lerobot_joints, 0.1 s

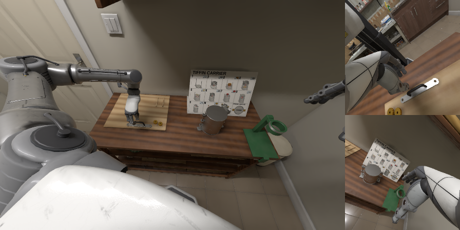R joints 58 82 -20 126 -92 89 -137, 463 -251 423, 0 0 -100, 97 25 0, 104, tips 9 -10 133, 25 112 135, 7 113 135, -11 113 131. L joints 45 83 -60 117 115 -91 -118, 398 411 117, -1 0 -100, 93 36 -1, 26, tips 15 -29 134, 25 -71 136, 7 -71 135, -11 -43 71. Torso joints 726. Base. Head 25 51. Camera 123 33 658, 57 27 -78, 43 -90 0
{"right_j1.pos": 58.5, "right_j2.pos": 81.7, "right_j3.pos": -19.9, "right_j4.pos": 126.1, "right_j5.pos": -92.5, "right_j6.pos": 89.4, "right_j7.pos": -136.7, "right_grip.pos": 100, "right_thumb_x.pos": 8.8, "right_thumb_y.pos": -9.9, "right_thumb_z.pos": 133.1, "right_index_x.pos": 24.9, "right_index_y.pos": 112.3, "right_index_z.pos": 134.9, "right_middle_x.pos": 6.5, "right_middle_y.pos": 112.7, "right_middle_z.pos": 135.3, "right_ring_x.pos": -11.4, "right_ring_y.pos": 113.1, "right_ring_z.pos": 131.3, "left_j1.pos": 44.9, "left_j2.pos": 82.9, "left_j3.pos": -59.6, "left_j4.pos": 117.4, "left_j5.pos": 115.2, "left_j6.pos": -91.4, "left_j7.pos": -117.6, "left_grip.pos": 25, "left_thumb_x.pos": 15.0, "left_thumb_y.pos": -29.1, "left_thumb_z.pos": 134.4, "left_index_x.pos": 25.3, "left_index_y.pos": -71.2, "left_index_z.pos": 135.6, "left_middle_x.pos": 7.1, "left_middle_y.pos": -71.5, "left_middle_z.pos": 135.4, "left_ring_x.pos": -10.5, "left_ring_y.pos": -43.3, "left_ring_z.pos": 71.4, "t1.pos": 725.7, "forward.pos": 0.0, "left.pos": 0.0, "turn_left.pos": 0.0, "pan.pos": 25.2, "tilt.pos": 51.0}

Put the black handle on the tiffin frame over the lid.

{"right_j1.pos": 58.5, "right_j2.pos": 81.7, "right_j3.pos": -19.9, "right_j4.pos": 126.0, "right_j5.pos": -92.5, "right_j6.pos": 89.4, "right_j7.pos": -136.7, "right_grip.pos": 100, "right_thumb_x.pos": 8.8, "right_thumb_y.pos": -9.9, "right_thumb_z.pos": 133.1, "right_index_x.pos": 24.9, "right_index_y.pos": 112.2, "right_index_z.pos": 134.9, "right_middle_x.pos": 6.5, "right_middle_y.pos": 112.7, "right_middle_z.pos": 135.4, "right_ring_x.pos": -11.4, "right_ring_y.pos": 113.0, "right_ring_z.pos": 131.4, "left_j1.pos": 44.6, "left_j2.pos": 81.4, "left_j3.pos": -60.0, "left_j4.pos": 115.3, "left_j5.pos": 113.7, "left_j6.pos": -91.4, "left_j7.pos": -118.4, "left_grip.pos": 25, "left_thumb_x.pos": 14.9, "left_thumb_y.pos": -29.3, "left_thumb_z.pos": 134.4, "left_index_x.pos": 25.2, "left_index_y.pos": -71.2, "left_index_z.pos": 135.6, "left_middle_x.pos": 7.1, "left_middle_y.pos": -70.9, "left_middle_z.pos": 134.6, "left_ring_x.pos": -10.5, "left_ring_y.pos": -43.3, "left_ring_z.pos": 70.8, "t1.pos": 725.7, "forward.pos": 0.3, "left.pos": -0.1, "turn_left.pos": 0.0, "pan.pos": 25.2, "tilt.pos": 51.0}
